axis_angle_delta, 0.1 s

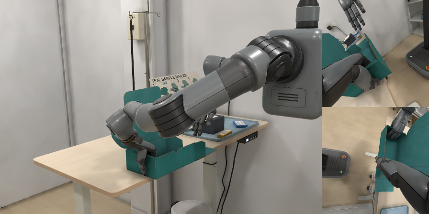R 387 -74 1042, -23 -53 -82, 48 67 -57, 28, tips 58 103 74, 33 142 96, 6 153 101, -22 144 97. L 511 223 906, 0 1 -100, 5 100 1, 3, tips 14 -36 123, 24 -56 124, 6 -56 125, -13 -57 121. Base. Camera -302 1107 1392, 63 -75 -21, -77 -64 -3

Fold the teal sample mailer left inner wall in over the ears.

right position: 0.1 0.2 -0.1; rotation: 0.13 0.68 0.72 0.7; gripper: 2.8; thumb: 0.0 0.0 0.0; index: 0.0 0.0 0.0; middle: 0.0 -0.1 0.0; ring: 0.0 0.0 0.0
left position: -0.5 1.9 -0.4; rotation: 0.04 0.25 0.97 2.0; gripper: 0.0; thumb: 0.7 -3.7 -2.0; index: -0.2 2.0 -0.9; middle: 0.0 1.3 -0.7; ring: 0.0 0.4 -0.2
base: -0.4 0.0 -1.7
